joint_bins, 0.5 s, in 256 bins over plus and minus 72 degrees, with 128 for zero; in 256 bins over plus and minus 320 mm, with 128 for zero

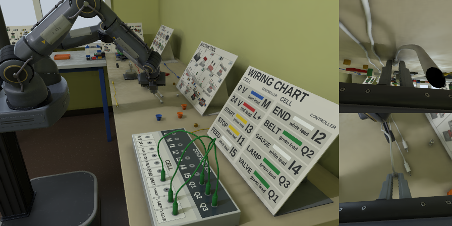R joints -8 53 -15 84 46 45 -112, 580 -69 867, 15 62 -77, 97 -23 0, 11. L joints 2 80 24 60 -90 95 -39, 590 231 798, -2 77 -64, -100 -3 0, 13. Torso joints 506. Base. Camera 364 -1171 1267, 23 88 -42, 97 -26 0

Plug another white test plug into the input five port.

128 127 128 130 129 126 128 0 127 126 128 129 129 129 127 0 128 128 128 128
